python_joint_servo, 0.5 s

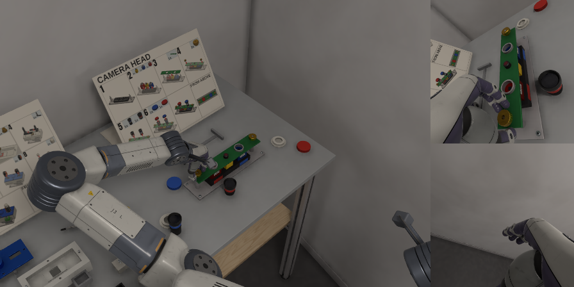R joints 117 13 -83 93 -100 96 -101, 520 41 274, 0 0 -100, 100 0 0, 96, tips 15 -12 123, 21 106 124, 4 106 125, -13 107 122, -28 104 102. L joints 56 145 -80 123 84 -35 40, 195 637 82, -1 0 -100, -68 -73 1, 31, tips 15 -24 125, 23 -69 126, 7 -70 125, -10 -41 65, -21 -40 59. Torso joints 605. Base. Camera -17 -206 1097, 21 67 -72, 95 -30 0
right.servo_j([2.041, 0.227, -1.444, 1.629, -1.738, 1.668, -1.758])
right.gripper.move(0.096)
right.move_thumb(0.015, -0.012, 0.123)
right.move_index(0.021, 0.106, 0.124)
right.move_middle(0.004, 0.106, 0.125)
right.move_ring(-0.013, 0.107, 0.122)
right.move_little(-0.028, 0.104, 0.102)
left.servo_j([0.978, 2.534, -1.403, 2.145, 1.461, -0.607, 0.693])
left.gripper.move(0.031)
left.move_thumb(0.015, -0.024, 0.125)
left.move_index(0.023, -0.069, 0.126)
left.move_middle(0.007, -0.070, 0.125)
left.move_ring(-0.010, -0.041, 0.065)
left.move_little(-0.021, -0.040, 0.059)
torso.move(0.605)
base.move(0.000, 0.000, 0.000)

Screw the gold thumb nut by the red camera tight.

right.servo_j([2.039, 0.227, -1.444, 1.629, -1.738, 1.667, -1.758])
left.servo_j([1.033, 2.309, -1.254, 2.203, 1.148, -1.379, 1.777])
left.move_thumb(0.015, -0.023, 0.125)
left.move_ring(-0.010, -0.040, 0.066)
left.move_little(-0.022, -0.040, 0.058)
